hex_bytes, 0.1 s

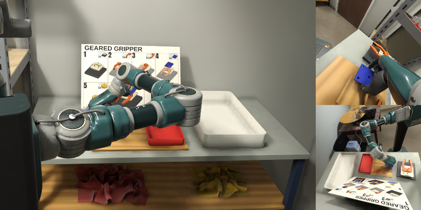R -172 615 1166, 1 100 0, -99 1 -14, 35, tips 15 13 124, 14 81 125, 6 45 63, -10 43 56, -22 42 51. Base. Camera 656, 3 41 91, 100 -7 0

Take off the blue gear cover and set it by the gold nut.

8017FF819800800800CC6800800800800800800800800800800800800800800800800800800
